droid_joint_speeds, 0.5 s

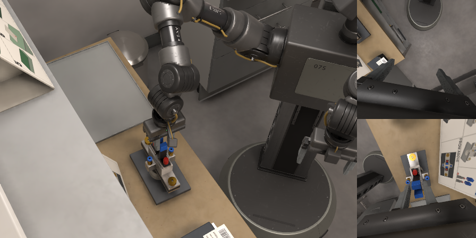R joints -24 134 18 115 -61 30 -83, 431 -455 205, 0 0 -100, 68 -74 0, 31. L joints 150 -7 -124 89 -46 60 -168, 458 -20 342, 0 0 -100, 0 100 0, 110. Torso joints 706. Base. Camera 1225 -267 1502, -56 -11 -82, -25 97 5

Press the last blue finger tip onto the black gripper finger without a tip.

[0.32, 0.08, 0.11, 0.24, -0.10, 0.25, 0.22, 0.46, 0.00, -0.01, -0.01, -0.01, 0.00, 0.01, -0.01, 0.00, 0.000, 0.000, 0.000, 0.000]
